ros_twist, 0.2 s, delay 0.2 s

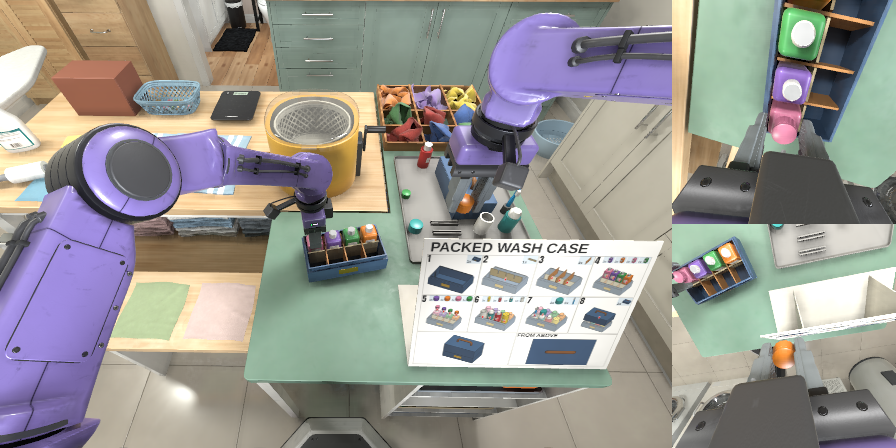R 447 -202 350, 0 0 -100, -1 -100 0, 26. L 568 55 90, 0 0 -100, -98 -19 0, 41. Base. Head 0 52. Camera 126 0 704, 62 0 -79, 0 -100 0

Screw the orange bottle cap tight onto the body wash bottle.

right_twist: {linear: {x: 0.035, y: 0.028, z: -0.012}, angular: {x: 0.00, y: 0.00, z: 0.54}}
right_gripper: {position: 0.000}
left_twist: {linear: {x: 0.001, y: -0.003, z: 0.072}, angular: {x: 0.00, y: 0.00, z: 0.00}}
left_gripper: {position: 0.041}
cmd_vel: {linear: {x: 0.000, y: 0.000}, angular: {z: 0.00}}
head: {pan: 0.00, tilt: 0.00}
